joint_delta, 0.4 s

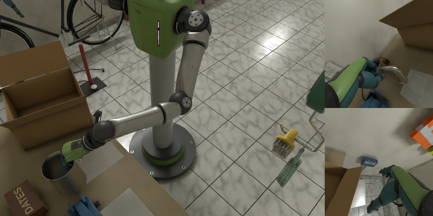R joints 105 80 -73 104 66 -103 57, 476 -512 461, 0 0 -100, 73 -68 0, 96, tips 15 -12 123, 21 106 124, 4 106 125, -13 107 122, -28 104 102. L joints 59 20 -40 61 65 -58 -26, 738 113 193, 14 -15 -98, -69 69 -21, 0, tips 25 -50 121, 20 -59 125, 4 -48 124, -12 -53 120, -28 -65 109. Camera 968 694 1081, -54 -39 -75, -58 81 0

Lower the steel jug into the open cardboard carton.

L520505502534491469539500t486474484i499525488m501508495r501502499l500503499
